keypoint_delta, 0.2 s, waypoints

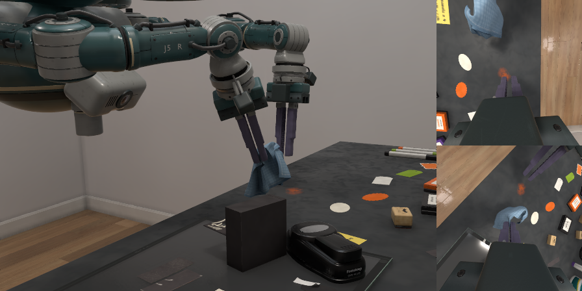R 65 187 837, 28 88 37, 96 -28 -5, 3. L 130 212 986, -8 99 -11, -81 0 58, 10. Camera 300, -1 20 98, 100 3 0

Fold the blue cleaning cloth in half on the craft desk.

R505505501507499502511488517 L500500500497499502504500497
